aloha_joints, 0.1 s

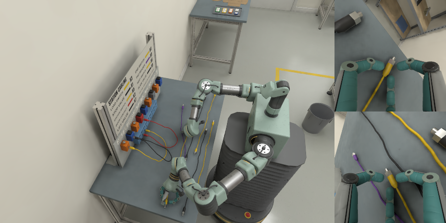R joints 98 -6 -123 91 132 -121 31, 461 -72 12, 16 -66 -74, -18 71 -68, 30, tips 0 -23 132, 20 10 131, -21 11 132. L joints 89 59 -111 111 93 -124 -2, 463 483 11, 14 66 -74, 15 72 68, 31, tips 0 24 132, 21 -10 132, -21 -11 132. Torso joints 280. Base. Camera 265 911 1299, 23 -62 -75, -95 -31 -3
[1.545, 1.034, -1.940, 1.940, 1.621, -2.156, -0.030, 0.22, 0.000, 0.024, 0.132, 0.021, -0.010, 0.132, -0.021, -0.011, 0.132, 1.711, -0.108, -2.155, 1.591, 2.306, -2.107, 0.547, 0.21, 0.000, -0.023, 0.132, 0.020, 0.010, 0.131, -0.021, 0.011, 0.132, 0.280, 0.000, 0.000, 0.000]

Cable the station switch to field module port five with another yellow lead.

[1.537, 1.033, -1.943, 1.935, 1.610, -2.151, -0.032, 0.15, 0.000, 0.019, 0.133, 0.017, -0.010, 0.133, -0.017, -0.010, 0.133, 1.704, -0.109, -2.162, 1.586, 2.299, -2.108, 0.549, 0.16, 0.000, -0.018, 0.133, 0.017, 0.010, 0.133, -0.018, 0.010, 0.132, 0.280, 0.000, 0.000, 0.000]
